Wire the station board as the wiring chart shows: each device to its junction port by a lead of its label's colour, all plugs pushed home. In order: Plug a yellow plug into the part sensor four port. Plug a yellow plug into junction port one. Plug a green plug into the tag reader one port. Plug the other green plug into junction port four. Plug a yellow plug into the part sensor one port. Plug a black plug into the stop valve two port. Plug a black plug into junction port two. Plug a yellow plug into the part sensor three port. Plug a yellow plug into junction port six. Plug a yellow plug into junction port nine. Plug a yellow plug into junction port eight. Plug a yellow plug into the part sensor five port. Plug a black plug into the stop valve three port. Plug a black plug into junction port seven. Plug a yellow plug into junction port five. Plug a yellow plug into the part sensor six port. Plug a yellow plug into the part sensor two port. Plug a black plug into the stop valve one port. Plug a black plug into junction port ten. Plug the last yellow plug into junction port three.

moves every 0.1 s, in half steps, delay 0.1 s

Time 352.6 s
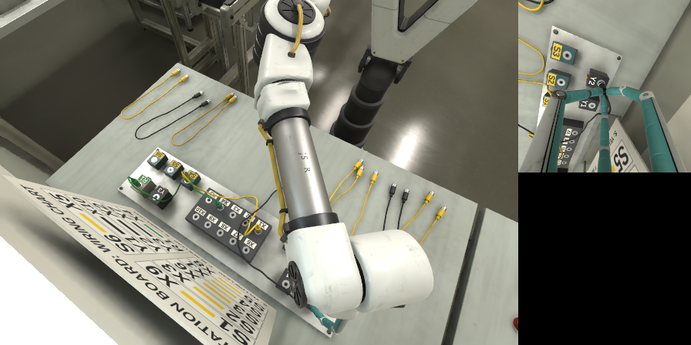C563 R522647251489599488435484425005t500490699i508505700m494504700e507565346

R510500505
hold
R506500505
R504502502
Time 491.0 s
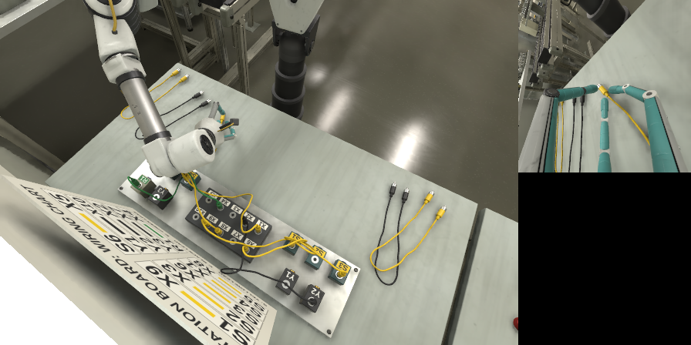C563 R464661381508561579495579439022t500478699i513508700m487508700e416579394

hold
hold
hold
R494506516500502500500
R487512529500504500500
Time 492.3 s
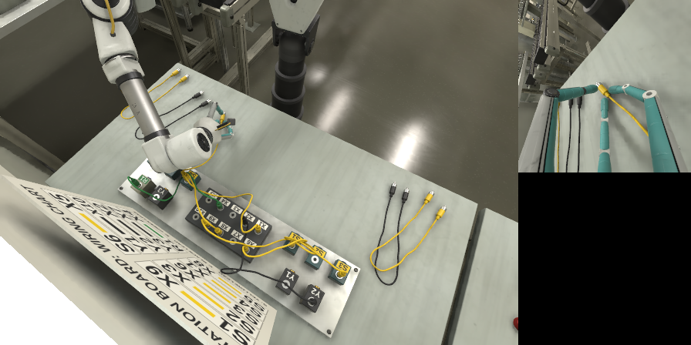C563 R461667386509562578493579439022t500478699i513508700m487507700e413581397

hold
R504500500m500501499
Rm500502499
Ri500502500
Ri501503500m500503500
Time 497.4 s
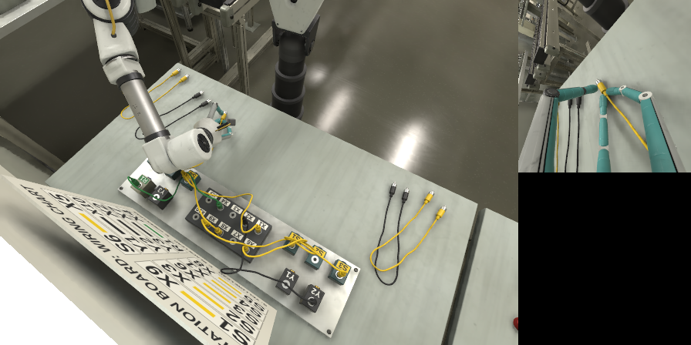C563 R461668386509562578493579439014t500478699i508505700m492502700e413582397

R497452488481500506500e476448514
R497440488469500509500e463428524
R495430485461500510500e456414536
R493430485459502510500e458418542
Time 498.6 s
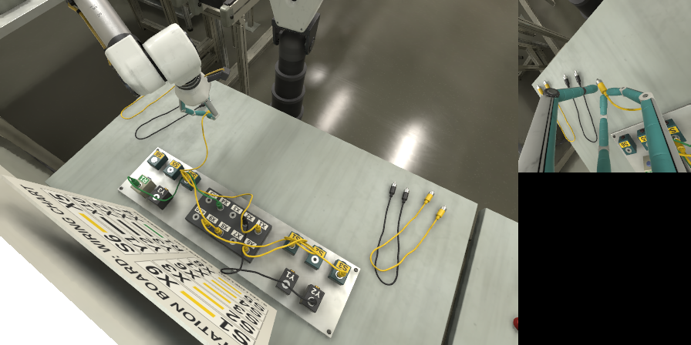C563 R454643374497595531483530406014t500478699i507507700m492502700e398551414

R469458469459500512500
R467462469459500512500
R465468466459502512500
R465476464459502512500
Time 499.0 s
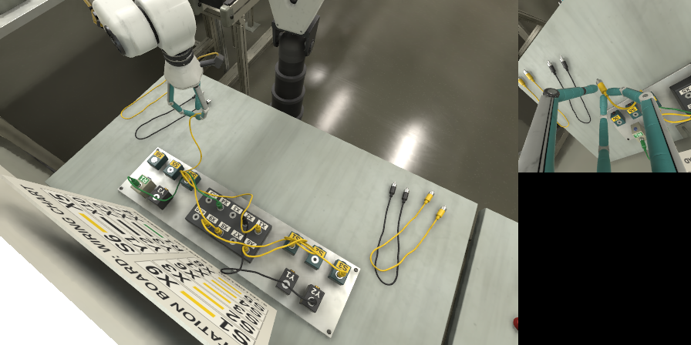C563 R448636367490599507482505402014t500478699i507507700m492502700e395544423

R464484462458502514500
R464492458458500514500
R466500458458500514500
R466510456457500512500e482508534
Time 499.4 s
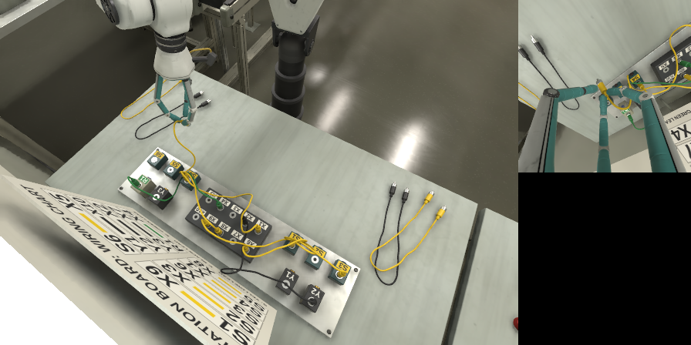C563 R441633359483597483481480404014t500478699i507507700m492502700e391541431

R470518457457500512500
R470526457457500512500
R476534459459500512500
R478538458461500512500
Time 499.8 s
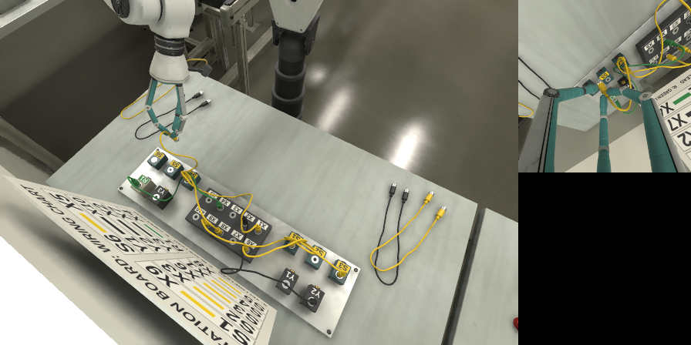C563 R435636350477589460483456412014t500478699i507507700m492502700e389543435

R480542458471500509500
R484544458
R488540465
R493532473
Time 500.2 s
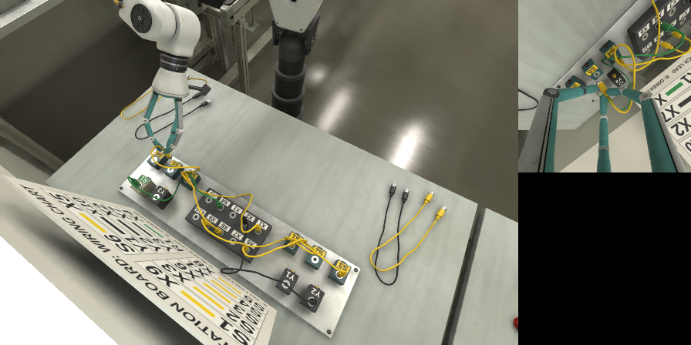C563 R430642341472579445486440421014t500478699i507507700m492502700e388549434

R498518484
R499508492
hold
R502500500
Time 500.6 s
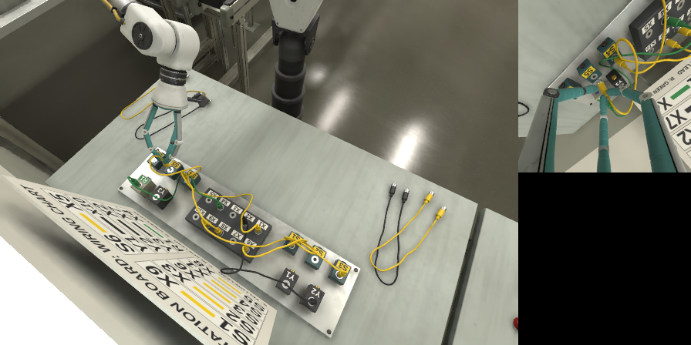C563 R429647338472578444486439422014t500478699i507507700m492502700e389552431

hold
hold
R504498502500496502500
R504500504501490508500
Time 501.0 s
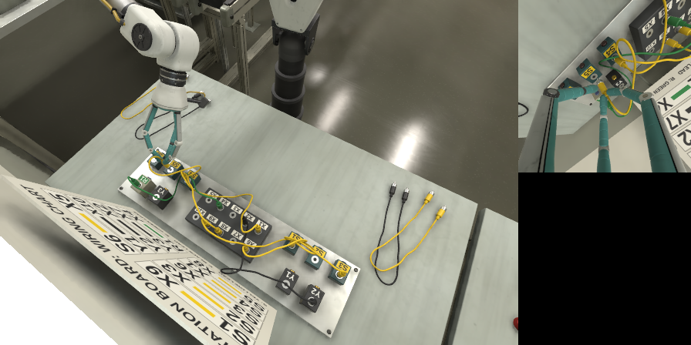C563 R429647337472578444486439422014t500478699i507507700m492502700e389552431

R503500506503486512500
R503502506503482514500
R504504504503484512500
R504506504
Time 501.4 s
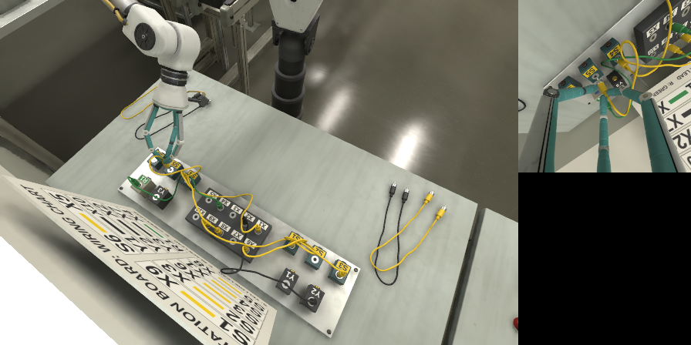C563 R429647338472577443495439421014t500478699i507507700m492502700e389551431

R504506502
R504506502500500502500e502498498
R504504502
R504504502
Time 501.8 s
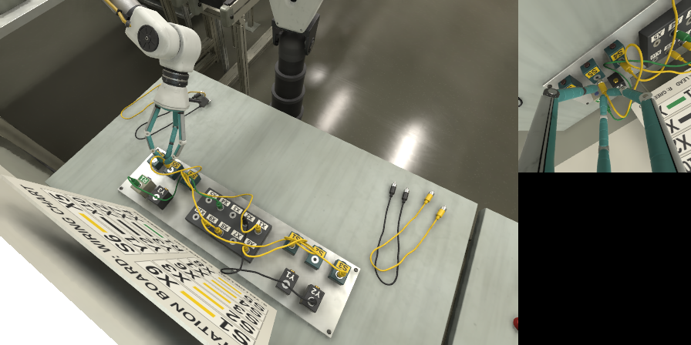C563 R429649338472577442500440420014t500478699i507507700m492502700e389552431

R504502500
R502502500
R502502500
R502502502
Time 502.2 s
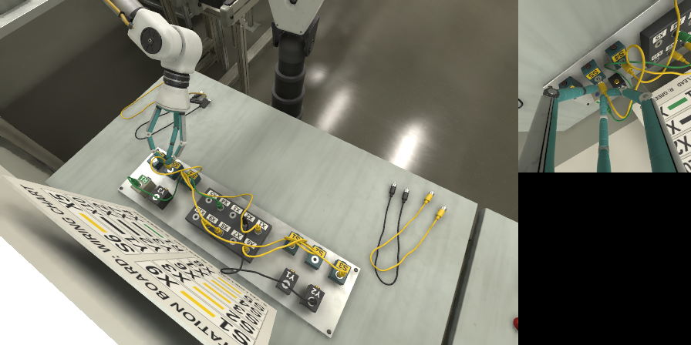C563 R429650338472576442500440420014t500478699i507507700m492502700e389551430

R504502502
R504504502
hold
R504504500
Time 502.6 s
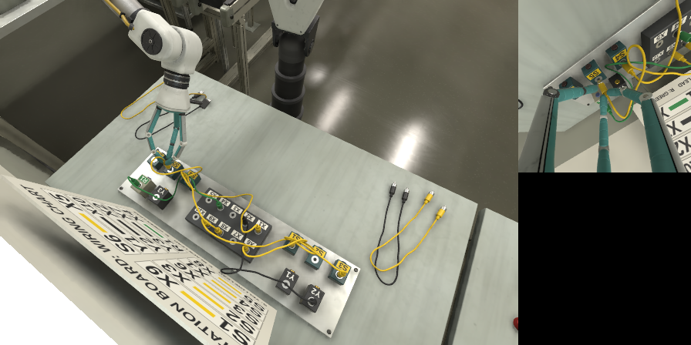C563 R429650339471576442500440420015t500478699i507508700m492502700e389552430

hold
hold
hold
R502504502
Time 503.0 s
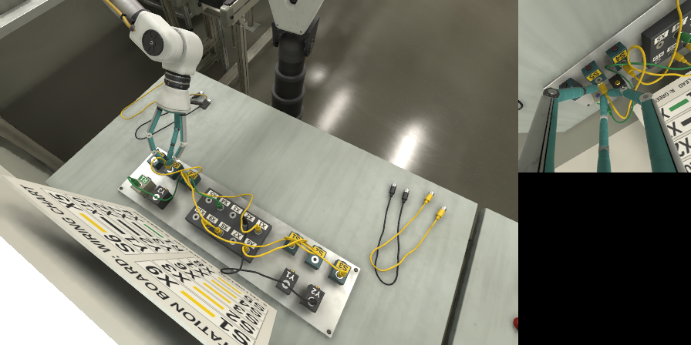C563 R429651338471576442500440420015t500478699i507509700m491503700e389552429

R504508502
R504510504
R504510504
R504510504
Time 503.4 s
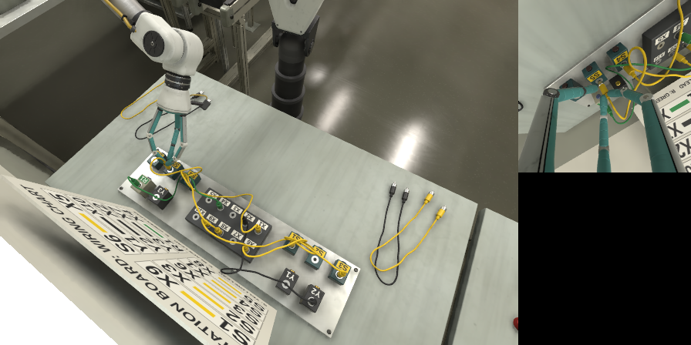C563 R429651339471576442500440420016t500478699i506510700m491503700e389553429

R504510502
hold
Rm511497497
hold
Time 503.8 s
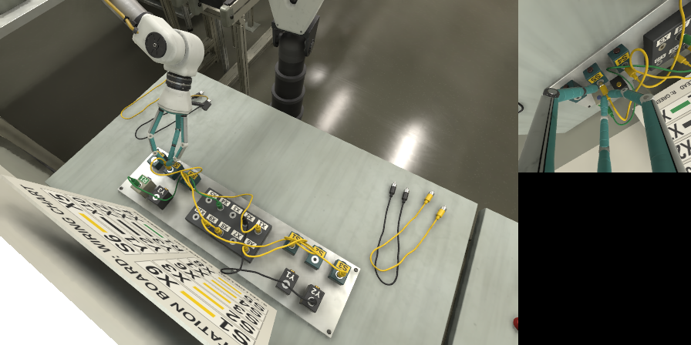C563 R429652339471576442501439420017t500478699i505511700m490505700e389553429

R502506502
Rm507497497
hold
hold
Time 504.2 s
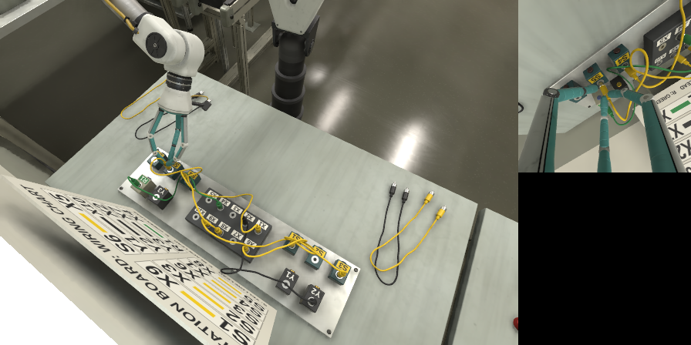C563 R429652339471576442501439421017t500478699i505511700m490504700e389553429

R504508502
R504510502
R504512502
R504512502
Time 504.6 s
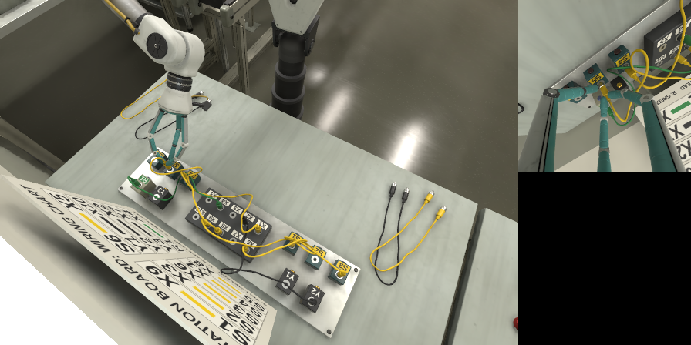C563 R429653339471576442501439421018t500478699i504511699m489505700e389553429

R504514502
R504514504
hold
R502512502
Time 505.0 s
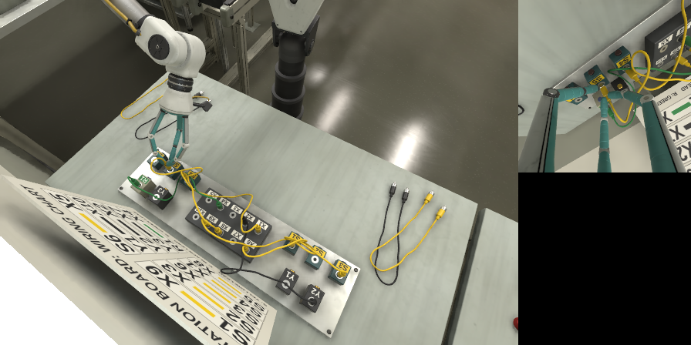C563 R430654339471576442501439421019t500478699i503512699m488506700e389554429

hold
hold
hold
R502504500
R500498500
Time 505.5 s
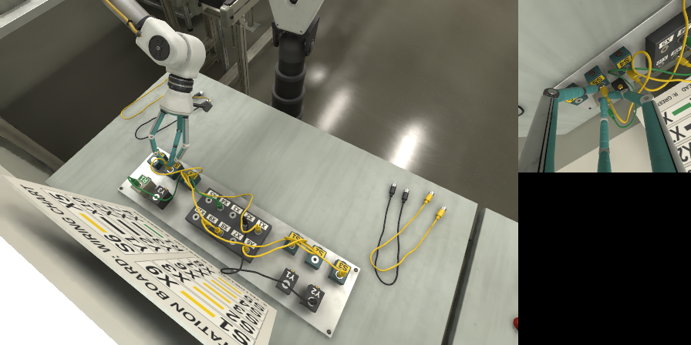C563 R430654339471576442501439421019t500478699i503512699m488506700e389554429

R500494498
R498492496
R500490496
R500490496m507499498
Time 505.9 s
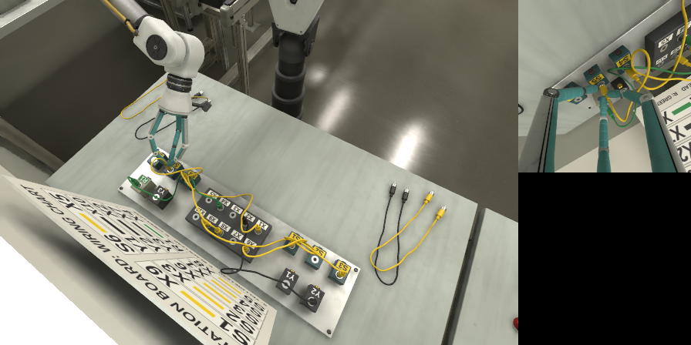C563 R429653339471576442501440420016t500478699i505509699m490503700e389554429

R502490498i493498498m506501499
R502490498m505502499
R502490500i494498498m504501499
hold
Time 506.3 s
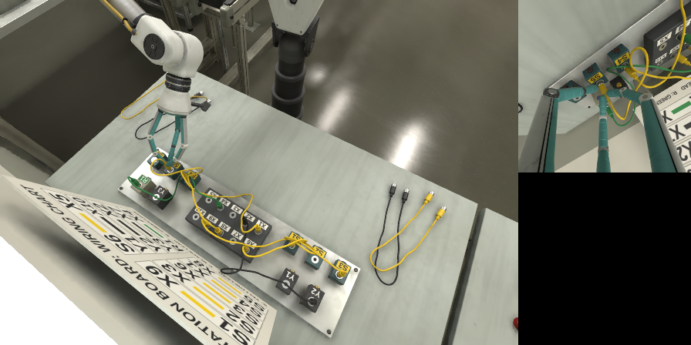C563 R429652338472577442500440420014t500478699i505508700m491501699e389553429

hold
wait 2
Ri503502499m497502499
hold
Ri503502499
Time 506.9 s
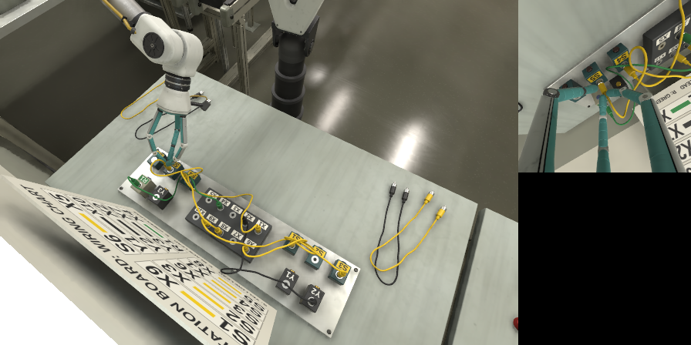C563 R429652338472577442500440420014t500478699i506507699m491501699e389553429

Ri505503500m495503500
Ri504501501m497503501
Ri503499501m498504501
Ri502498501m500503501
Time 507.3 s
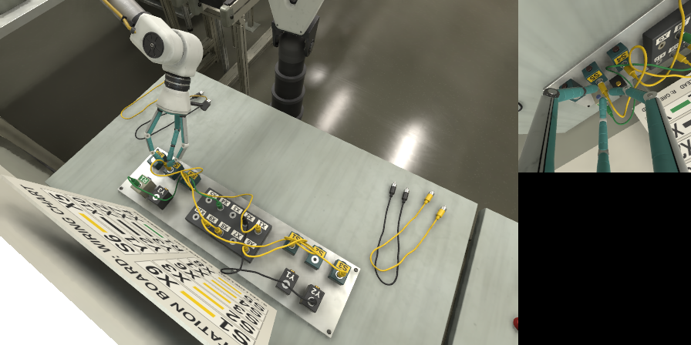C563 R429652338471576442500440420022t500478699i511510699m486504698e389553429

Ri501498500
hold
Rm501501500
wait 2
R507482509
R510464517
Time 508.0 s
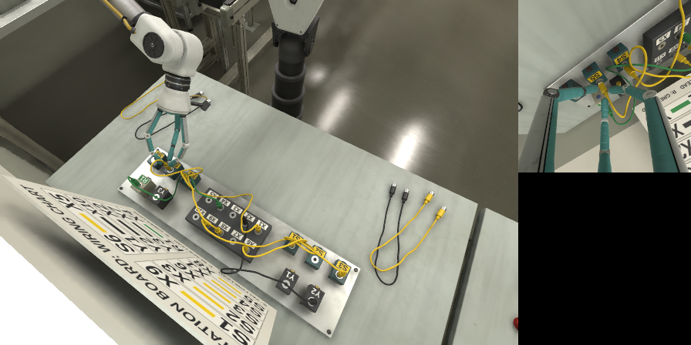C563 R429652338472577442500440420022t500478699i513508699m487508699e389553429

R515440534504502496500
R515430546511506493500
R513434548520512486500
R509448545526516481500
